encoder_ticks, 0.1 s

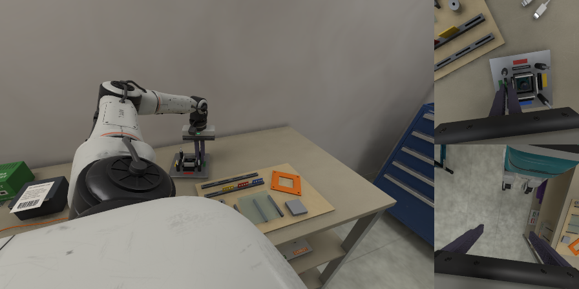R joints 125 30 -89 100 -56 102 -106, 371 -104 1205, 0 0 -100, 0 100 0, 128. L joints 62 98 -86 67 -77 70 -144, 255 723 886, 0 0 -100, -94 35 0, 8. Torso joints 403. Base. Head 70 33. Camera 101 84 1393, 29 79 -54, 94 -34 0
3476,2391,1037,3190,1412,3210,845,128,2758,3167,1073,2814,1172,2850,410,8,403,0,0,2048,2843,2423

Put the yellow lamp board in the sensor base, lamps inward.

3476,2392,1037,3190,1412,3210,845,128,2760,3169,1079,2814,1170,2856,410,19,403,0,0,2048,2843,2423
